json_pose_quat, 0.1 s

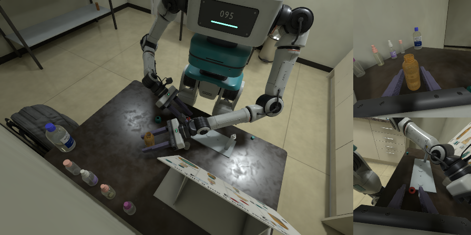R 308 -39 21, 9 84 -54, 99 -11 0, 44. L 537 -156 35, 53 -79 -31, -83 -56 0, 57. Base. Camera 828 73 695, -58 -19 -79, -38 92 6
{"right": {"position": [0.308, -0.039, 0.021], "rotation": [0.322, -0.652, -0.586, -0.357], "gripper": 0.044}, "left": {"position": [0.537, -0.156, 0.035], "rotation": [0.275, 0.715, -0.379, 0.519], "gripper": 0.057}, "base": [0.000, 0.000, 0.000]}

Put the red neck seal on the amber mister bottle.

{"right": {"rotation": [0.322, -0.653, -0.586, -0.356], "gripper": 0.020}, "left": {"gripper": 0.036}}
